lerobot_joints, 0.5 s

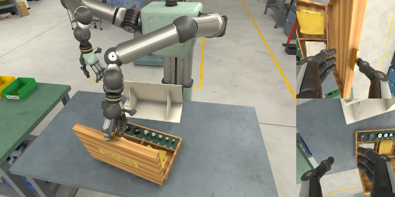R joints 141 60 -129 126 -82 23 63, 418 -326 379, 0 0 -100, 6 100 0, 60, tips 0 -39 145, 23 38 147, 0 38 147, -23 38 146. L joints 107 -10 -120 54 -64 18 -25, 697 -56 314, 29 -2 -96, 95 -6 29, 50, tips 0 36 145, 23 -32 147, 0 -32 146, -23 -32 146. Torso joints 907. Base. Camera 1157 325 919, -72 -33 -61, -37 93 -7
{"right_j1.pos": 140.9, "right_j2.pos": 59.8, "right_j3.pos": -129.2, "right_j4.pos": 126.4, "right_j5.pos": -82.0, "right_j6.pos": 22.6, "right_j7.pos": 62.8, "right_grip.pos": 47, "right_thumb_x.pos": 0.0, "right_thumb_y.pos": -39.5, "right_thumb_z.pos": 145.0, "right_index_x.pos": 23.0, "right_index_y.pos": 37.7, "right_index_z.pos": 146.7, "right_middle_x.pos": 0.0, "right_middle_y.pos": 37.9, "right_middle_z.pos": 146.7, "right_ring_x.pos": -23.0, "right_ring_y.pos": 37.8, "right_ring_z.pos": 146.4, "left_j1.pos": 107.3, "left_j2.pos": -9.5, "left_j3.pos": -120.4, "left_j4.pos": 54.0, "left_j5.pos": -63.5, "left_j6.pos": 17.7, "left_j7.pos": -25.4, "left_grip.pos": 40, "left_thumb_x.pos": 0.0, "left_thumb_y.pos": 35.7, "left_thumb_z.pos": 145.2, "left_index_x.pos": 23.0, "left_index_y.pos": -32.1, "left_index_z.pos": 146.5, "left_middle_x.pos": 0.0, "left_middle_y.pos": -32.4, "left_middle_z.pos": 146.3, "left_ring_x.pos": -23.0, "left_ring_y.pos": -32.2, "left_ring_z.pos": 146.4, "t1.pos": 907.3, "forward.pos": 0.0, "left.pos": 0.0, "turn_left.pos": 0.0}

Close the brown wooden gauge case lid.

{"right_j1.pos": 140.9, "right_j2.pos": 59.9, "right_j3.pos": -129.3, "right_j4.pos": 126.4, "right_j5.pos": -82.0, "right_j6.pos": 22.5, "right_j7.pos": 62.8, "right_grip.pos": 48, "right_thumb_x.pos": 0.0, "right_thumb_y.pos": -39.9, "right_thumb_z.pos": 145.0, "right_index_x.pos": 23.0, "right_index_y.pos": 38.1, "right_index_z.pos": 146.7, "right_middle_x.pos": 0.0, "right_middle_y.pos": 38.2, "right_middle_z.pos": 146.7, "right_ring_x.pos": -23.0, "right_ring_y.pos": 38.2, "right_ring_z.pos": 146.4, "left_j1.pos": 109.0, "left_j2.pos": -9.3, "left_j3.pos": -118.8, "left_j4.pos": 55.4, "left_j5.pos": -68.0, "left_j6.pos": 22.6, "left_j7.pos": -26.0, "left_grip.pos": 32, "left_thumb_x.pos": 0.0, "left_thumb_y.pos": 28.1, "left_thumb_z.pos": 143.6, "left_index_x.pos": 23.0, "left_index_y.pos": -29.0, "left_index_z.pos": 146.0, "left_middle_x.pos": 0.0, "left_middle_y.pos": -29.3, "left_middle_z.pos": 145.8, "left_ring_x.pos": -23.0, "left_ring_y.pos": -29.1, "left_ring_z.pos": 145.9, "t1.pos": 907.3, "forward.pos": 0.1, "left.pos": 0.1, "turn_left.pos": 0.0}
